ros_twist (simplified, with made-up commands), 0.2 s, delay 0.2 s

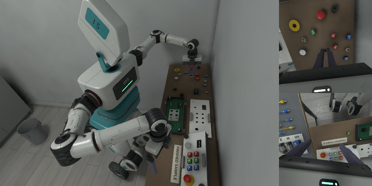R 466 -229 170, 0 0 -100, 0 100 0, 128. L 340 517 46, 1 0 -100, 95 31 1, 15. Base. Camera 664 -516 868, -48 57 -67, 84 53 -16

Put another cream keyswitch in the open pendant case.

right_twist: {linear: {x: 0.000, y: 0.000, z: 0.000}, angular: {x: 0.00, y: 0.00, z: 0.00}}
right_gripper: {position: 0.128}
left_twist: {linear: {x: 0.033, y: -0.295, z: 0.056}, angular: {x: 0.01, y: 0.04, z: -1.16}}
left_gripper: {position: 0.008}
cmd_vel: {linear: {x: 0.000, y: 0.000}, angular: {z: 0.00}}
